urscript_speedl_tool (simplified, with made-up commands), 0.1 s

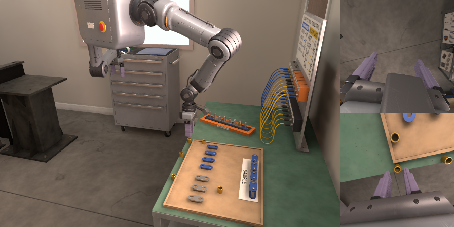R 81 641 1195, 1 100 0, -33 0 -94, 32. L -397 531 1916, 0 100 0, 73 0 -68, 94. Base. Camera 1539, -1 41 91, 100 2 0

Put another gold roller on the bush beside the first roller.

right: speedl(in_tool([-0.007, 0.004, 0.029, -0.01, -0.03, -0.06]), a=5)
right: rq_move(168)
left: speedl(in_tool([0.000, 0.000, 0.000, 0.00, 0.00, 0.00]), a=5)
left: rq_move(0)
set_base([0.000, 0.000, 0.00])
